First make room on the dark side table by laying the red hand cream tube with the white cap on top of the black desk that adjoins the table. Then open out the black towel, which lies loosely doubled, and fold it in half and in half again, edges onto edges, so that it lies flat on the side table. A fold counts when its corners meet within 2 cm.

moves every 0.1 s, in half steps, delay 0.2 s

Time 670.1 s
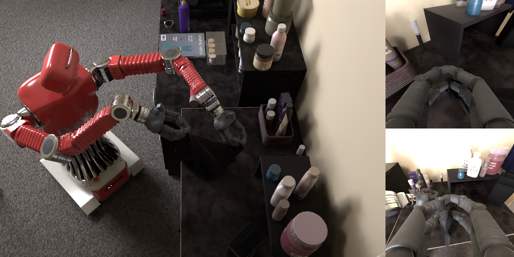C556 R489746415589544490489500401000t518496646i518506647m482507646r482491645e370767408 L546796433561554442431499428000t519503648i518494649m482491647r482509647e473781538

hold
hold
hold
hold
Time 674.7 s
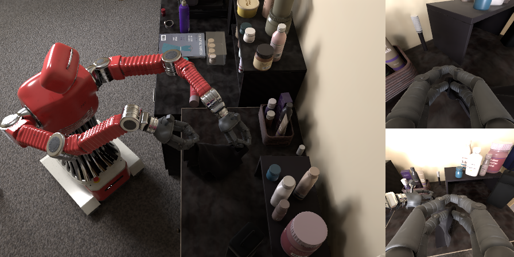C556 R497755408589544490488500401000t518496646i518506647m482507646r482491645e374770411 L552801433561554442431499428000t519503648i518494649m482491647r482509647e473783536

R509536463499502498500 L504516505
R509540463501502497500 L502512504
R505542460500502496500 L500510504
R505542460498504496500e499540483 L499508503
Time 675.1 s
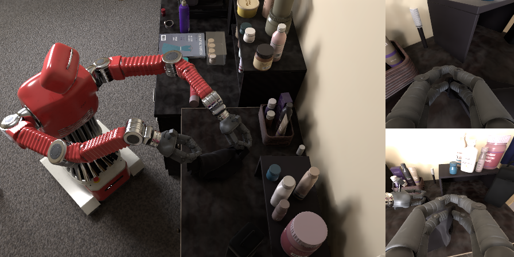C556 R499764399590542488487500401000t518496646i518506647m482507646r482491645e373776407 L553805434560554442431499428000t519503648i518494649m482491647r482509647e473785537

R504542463498504496500 L498508501
R505542464 L498508501
R502538462500502496500 L496504502
R501544464
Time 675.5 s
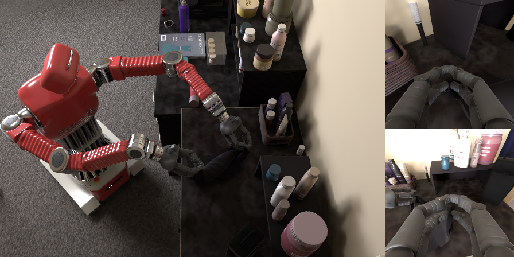C556 R501774390590540486485500401000t518496646i518506647m482507646r482491645e373784403 L553808435561554442431500428000t519503648i518494649m482491647r482509647e474786537

R500546471499502498500 L498500501
R499544474
R497544475499502498500
R500544476
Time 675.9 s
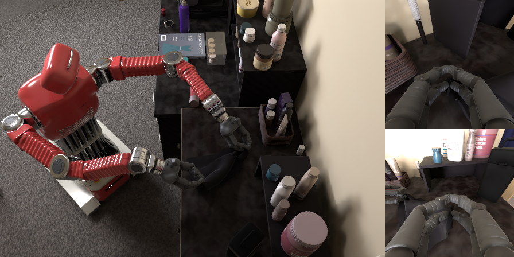C556 R502785382591538485484500401000t518496646i518506647m482507646r482491645e372791400 L553810435560554442431499428000t519503648i518494649m482491647r482509647e474787538

R500542478500502500500
R500522487
hold
R498496501
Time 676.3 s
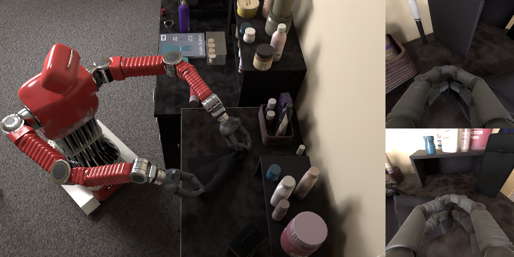C556 R502795377591538484482500402000t518496646i518506647m482507646r482491645e371796398 L553810435560554442431499428000t519503648i518494649m482491647r482509647e474787538

hold
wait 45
R497498499t500522486i500465477m500470481r500529483
R495500498t500513493i500477487m500480490r500520492
R495502498t500498498i500497496m500497498r500504499
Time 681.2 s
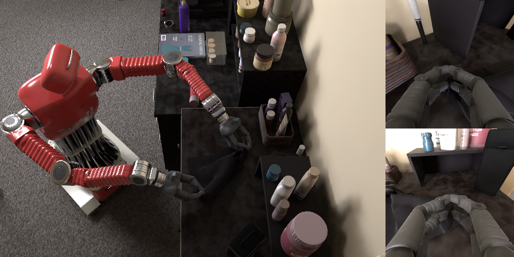C556 R502796376591538483482500402000t518496646i518506647m482508646r482491645e371797398 L553809435561554442431499428000t519503648i518494649m482491647r482509647e474787538

R493502499t500496500i500502499m500500501r500501501
R484498503t500494500i500506499m500503500r500497501
R473492508t500497501i500504501m500501500r500499502
R469490508t500494501i500506501m500504499r500496501
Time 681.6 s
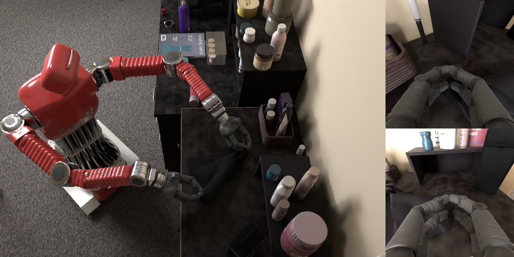C556 R501797375591538483482500402000t518493646i518506646m482510647r482491646e370798396 L553810435561554442431499428000t519503648i518494649m482491647r482509647e474787538

R469492515t500498500i500502500m500501499r500498500
R474494534501498502500t500495500i500505500m500505499r500495499
R479496554501494506500t500499500i500501500m500500499r500500499
R482498564501494511500t500496500i500504500m500503500r500497500 L499496503
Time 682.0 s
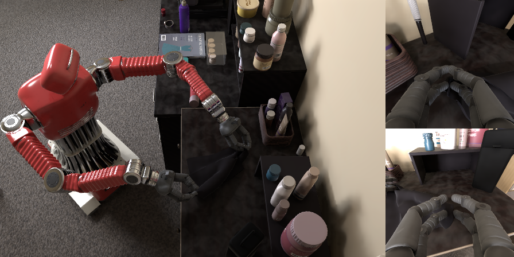C556 R495796377591538483482500402008t518488647i518512647m482513647r482487647e364801390 L553809435560554442431499428000t519503648i518494649m482491647r482509647e474787538

R480498565502494510500t500498500i500502500m500501501r500499500
R481496567502494510500t500495500i500505500m500504501r500496500
R482498564502494508500t500493500i500508500m500507500r500493500
R493506556501494506500t500490500i500510500m500510500r500490500
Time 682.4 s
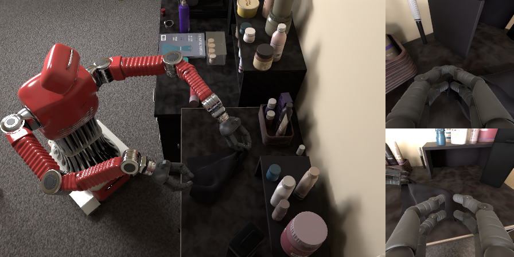C556 R491796390589543487486500401014t518484647i518515647m482516646r482484647e362801389 L553809435560554442431499428000t519503648i518494649m482491647r482509647e474787538

R507518548501496506500t500489500i500512500m500512500r500489500
R515524546501496506500t500492500i500509500r500491500
R515524546500496504500t500495500i500506500m500506500
R514524544500498504500
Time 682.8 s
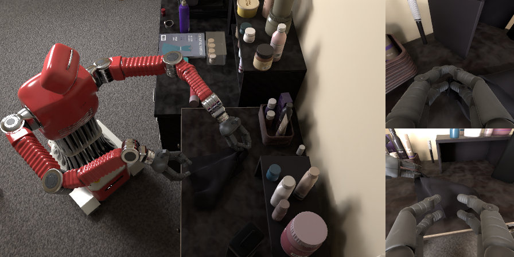C556 R490799402587548491489500401034t518474647i518524647m482525647r482475647e364800390 L553809435561554442431499428000t519503648i518494649m482491647r482509647e474787538

R513524542500498504500
R511524546500498504500e520514524
R510520544500498504500
R507510528501498502500
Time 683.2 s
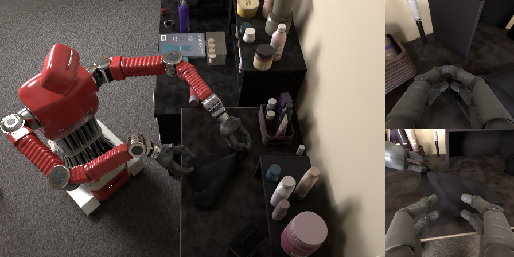C556 R493805412586551493492500400044t518470647i518530647m482530647r482470647e368802395 L553809435561554442431499428000t519503648i518494649m482491647r482509647e474787538

R500500509
R497498499
hold
hold
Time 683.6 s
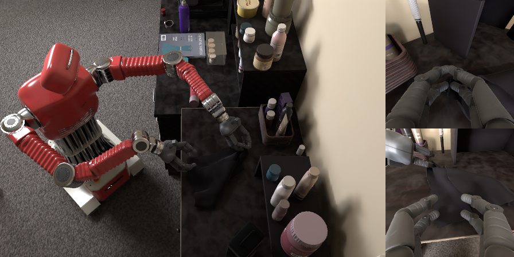C556 R494808418585553494493500400044t518469647i518530647m482531647r482470647e371803398 L553809435561554442431499428000t519503648i518494649m482491647r482509647e474787538

hold
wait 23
R504506500500492500500
R512518497500486500500
R513524494500484500500
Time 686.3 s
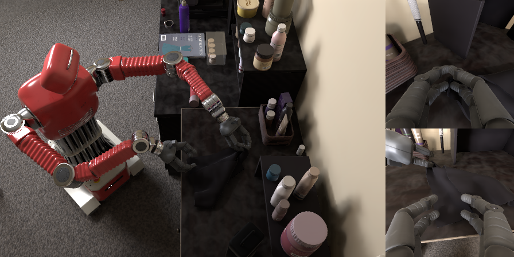C556 R495808418585553495494500400044t518469647i518530647m482531647r482470647e371804398 L553809435561554442431499428000t519503648i518494649m482491647r482509647e474787538

R511520495500486500500
R505512496500492500500
R500506500
R499504503
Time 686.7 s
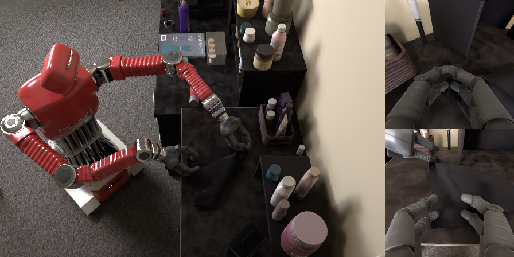C556 R497814417585553504504500400044t518469647i518530647m482531647r482470647e371806398 L553809435561554442431499428000t519503648i518494649m482491647r482509647e474787538

R499504503
R498502501
hold
Rr500499500
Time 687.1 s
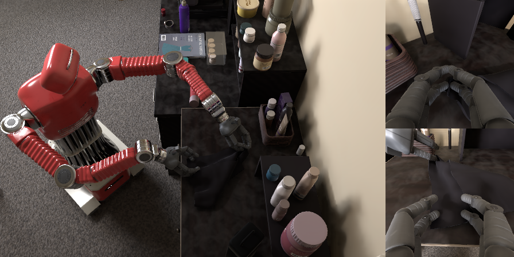C556 R497815417585553504505500400044t518469647i518530647m482531647r482470647e371807398 L553809435561554442431499428000t519503648i518494649m482491647r482509647e474787538

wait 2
Rt500503500i500497500m500497500r500502500
Rt500504499i500495499m500495499r500504499
R499500503t500501500i500499500m500499500r500501500
Rt500501500i500499500m500499500r500501500
Rt500502500i500498500m500498500r500501500
Rt500501500i500498500m500498500
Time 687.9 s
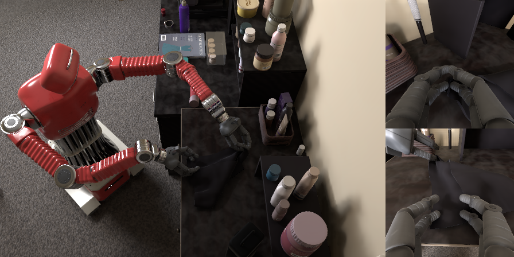C556 R497815417585553504505500400039t518472647i518527646m482529646r482472646e371807398 L553809435561554442431499428000t519503648i518494649m482491647r482509647e474787538

R501500502t500506498i500491498m500491498r500509498
Rt500502500i500499500m500498500r500501500
Rt500502500i500498500m500497500r500502500
Rt500506499i500492498m500491498r500508499
Rt500501500i500499500m500499500r500500501
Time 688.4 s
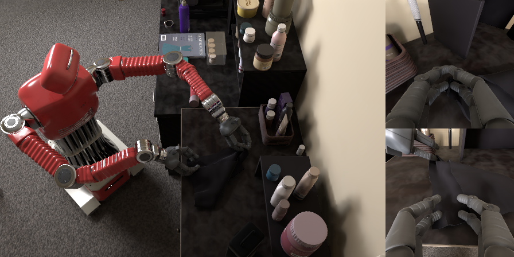C556 R498815417585553504505500400030t518476646i518523646m482525646r482476645e371807398 L553809435561554442431499428000t519503648i518494649m482491647r482509647e474787538

hold
Rt500504499i500495499m500494499r500506499
R499500503t500500501i500500501m500500501r500500501
Rt500501501i500501501
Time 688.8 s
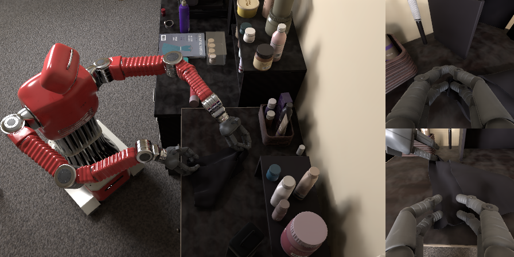C556 R498815417585553504505500400027t518478646i518521646m482522645r482478646e371807398 L553809435561554442431499428000t519503648i518494649m482491647r482509647e474787538

Rt500506498i500491497m500490497r500511497
Rt500501501i500500501m500500501r500500501
Rt500504499i500495499m500495499r500505499
Rt500497502i500504502m500503502r500496502
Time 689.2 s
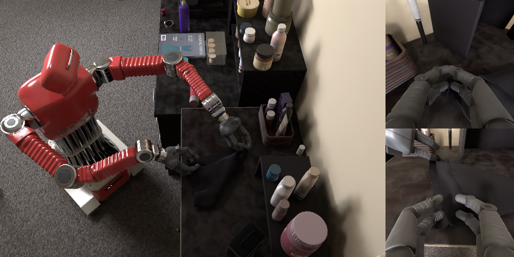C556 R498815418585553504505500400017t518483645i518516645m482518645r482483645e371807398 L553809435561554442431499428000t519503648i518494649m482491647r482509647e474787538

Rt500501500i500500501m500499501r500500501
R501500502t500504499i500495499m500495499r500505499
Rt500501500i500501501m500501501r500498501
Rt500502501i500498501m500498501r500501501
R499500503t500501500i500498500m500498500r500501500
Rt500507498i500489496m500489497r500510497
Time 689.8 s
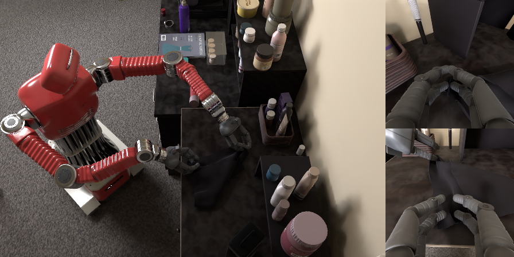C556 R498815418585553504505500400013t518485646i518514646m482516646r482485645e371807399 L553809435561554442431499428000t519503648i518494649m482491647r482509647e474787538

Rt500502500i500499500m500498500r500500501
Rt500503501i500499501m500496500r500503501
Rt500500501i500500501m500497499r500501500
R501500502t500499500i500501500m500500501r500499500
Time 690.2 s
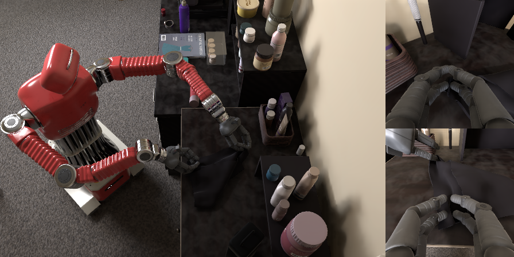C556 R498815418585553504505500400004t518489645i518509645m482513646r482488645e371807399 L553809435561554442431499428000t519503648i518494649m482491647r482509647e474787538

Rt500501500i500499500m500499500r500500501
Rt500506498i500492497m500491497r500508497
Rt500502501i500499501m500498500r500500501
R499500503t500503501i500497501m500495500r500503501
Rt500503501i500498502m500501500r500499501
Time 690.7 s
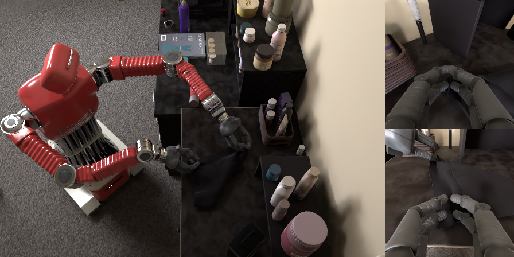C556 R498815418585553504505500400000t518491646i518507645m482512646r482488646e371807399 L553809435561554442431499428000t519503648i518494649m482491647r482509647e474787538

Rt500505500i500496500
Rt500506500i500494500
Rt500506500i500493500m500499500
Rt500507496i500490495m500491497r500509497
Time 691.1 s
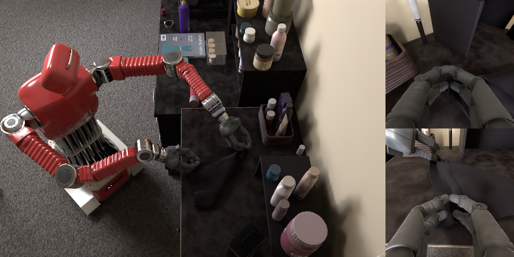C556 R498815418585553504505500400000t518493647i518507647m482513647r482488647e371807399 L553809435561554442431499428000t519503648i518494649m482491647r482509647e474787538

Rt500517491i500476486m500477490r500523490
Rt500526483i500464475m500466480r500534480
Rt500527483i500463474m500467479r500535478
Rt500526484m500468480r500534479
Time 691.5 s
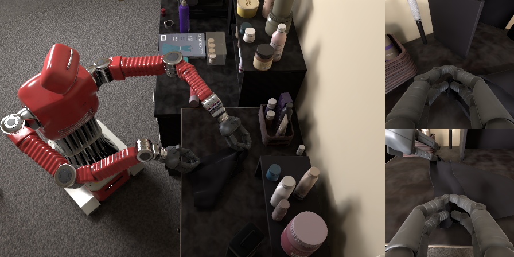C556 R498815418585553504505500400000t518495647i518505647m482509646r482491646e371807399 L553809435561554442431499428000t519503648i518494649m482491647r482509647e474787538

Rm500468480
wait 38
R499498498
R498492501 L499490503
R498484501e497482504 L499480503499500498500e497492499
R499470503499500498500e494468507 L499468503e495484498
R497458504e494458510 L497460504e493476494
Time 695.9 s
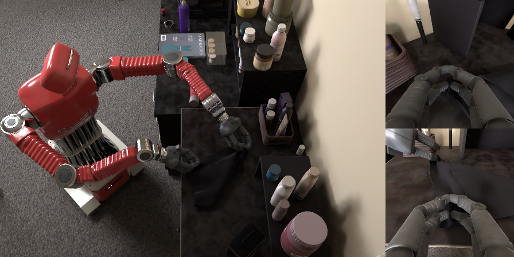C556 R498815418585553504505500400000t518496647i518505647m482509645r482492646e371807399 L553809435560554442431500428000t519503648i518494649m482491647r482509647e474787538

R496460502e494454512 L496458502e492474493
R498452501e493448514 L498452501e489468492
R497444504e494444516 L497444504e489464492
R499450503e496448515 L498450501e489464492
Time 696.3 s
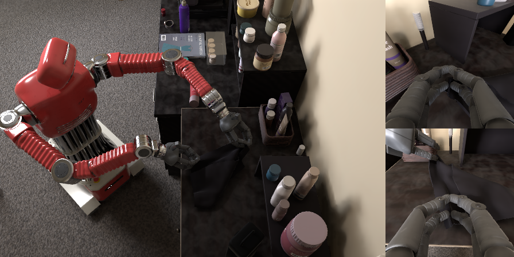C556 R498807418585552504505500400000t518496647i518505647m482509645r482492646e370797401 L553801435561554442431500428000t519503648i518494649m482491647r482509647e472782537

R498462501e495458513 L498462501e490468494
R498466501e495462513 L501464502499500498500e490468494
R498458501e494456516 L498458501e490464494
R496456502497498499500e496454515 L496456502e489462492
